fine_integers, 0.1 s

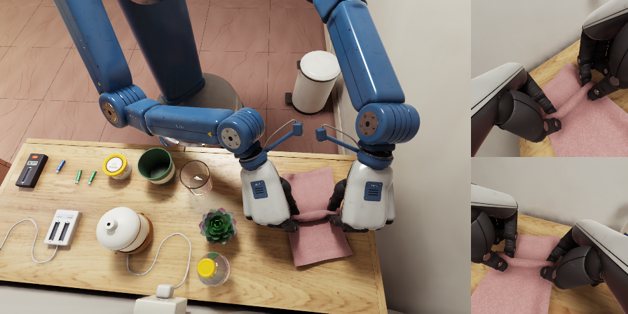R 887 -201 28, 35 34 -87, 73 -68 2, 0, tips 24 65 175, 22 91 177, 10 61 93, -14 58 82, -30 58 74. L 961 -129 29, -3 -6 -100, -72 69 -2, 0, tips 21 -45 178, 24 -69 177, 9 -64 89, -14 -61 80, -31 -59 72. Camera 916 -390 671, -36 25 -90, 65 76 -4
88659,-20097,2757,-26344,-11490,-7101,0,2430,6463,17545,2221,9060,17734,951,6142,9267,-1376,5789,8215,-3030,5802,7443,96109,-12931,2869,12118,-28396,728,49,2148,-4484,17763,2415,-6939,17726,947,-6386,8918,-1413,-6132,7956,-3121,-5936,7186

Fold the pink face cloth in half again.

89374,-20714,6150,-26632,-11840,-7494,0,2505,9218,16235,2675,6138,16677,948,6248,8999,-1476,5989,8015,-3020,5879,7241,96851,-13430,6216,12041,-28668,1676,0,2478,-8463,16262,3059,-3815,16128,946,-6395,8918,-1432,-6168,7939,-3067,-5934,7177
